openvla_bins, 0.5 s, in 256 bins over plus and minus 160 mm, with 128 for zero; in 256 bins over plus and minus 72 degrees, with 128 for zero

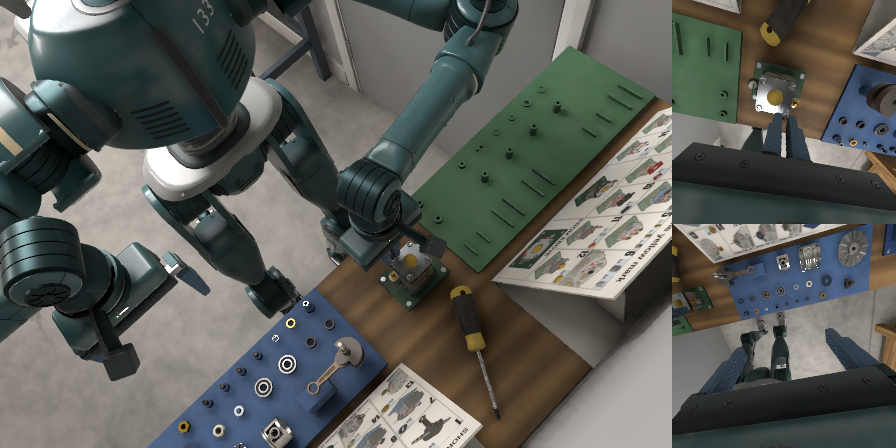R -207 115 655, 20 40 89, -72 68 -14, 110. L 80 44 837, 20 40 90, -72 68 -14, 8. Base. Camera 888, -20 -40 -89

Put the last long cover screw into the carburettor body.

128 128 128 128 128 128 255 129 131 135 128 128 128 0 128 128 128
